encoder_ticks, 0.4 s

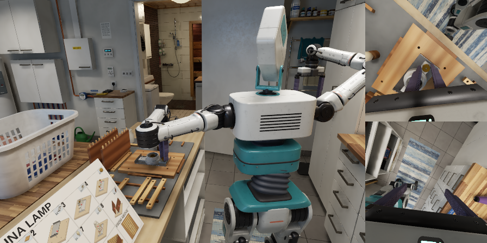R joints -7 122 33 103 -52 103 -151, 350 -369 319, 0 0 -100, 0 -100 0, 128. L joints 97 118 -96 132 -93 92 132, 219 474 62, 0 1 -100, -88 -47 0, 31. Torso joints 404. Base. Camera -900 454 647, 94 -7 -33, -9 -100 -3
1964,3440,2426,3222,1454,3217,334,128,3151,3389,954,3546,992,3098,3550,31,404,0,0,2048

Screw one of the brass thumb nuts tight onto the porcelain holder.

1964,3440,2425,3222,1454,3216,334,128,3151,3389,954,3546,992,3098,3545,15,404,0,0,2048
